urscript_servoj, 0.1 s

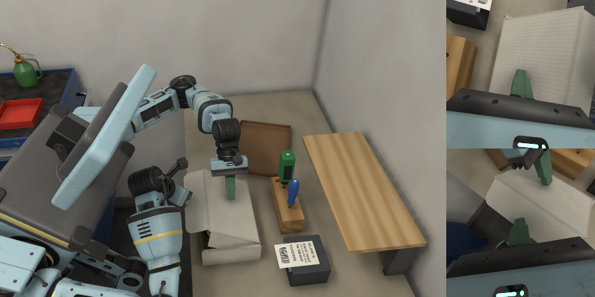R joints 109 3 -60 122 62 -98 41, 385 112 941, 29 52 -81, 89 -45 3, 0. L joints 129 56 -85 114 104 -68 -18, 510 171 895, 14 -48 -86, -96 -27 -1, 0. Torso joints 282. Base. Camera 621 -578 1788, -13 73 -68, 99 16 -2
servoj([1.9089, 0.0476, -1.0488, 2.1325, 1.0875, -1.7184, 0.7238]) # right
rq_move(255) # right
servoj([2.2538, 0.9823, -1.4830, 1.9817, 1.8216, -1.1872, -0.3167]) # left
rq_move(255) # left
set_torso([0.282])
set_base([0.000, 0.000, 0.0000])

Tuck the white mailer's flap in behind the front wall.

servoj([1.9339, 0.0227, -1.0691, 2.1098, 1.1008, -1.7230, 0.8020]) # right
rq_move(254) # right
servoj([2.2545, 0.9823, -1.4825, 1.9824, 1.8227, -1.1884, -0.3163]) # left
set_torso([0.281])
set_base([0.000, 0.000, 0.0001])
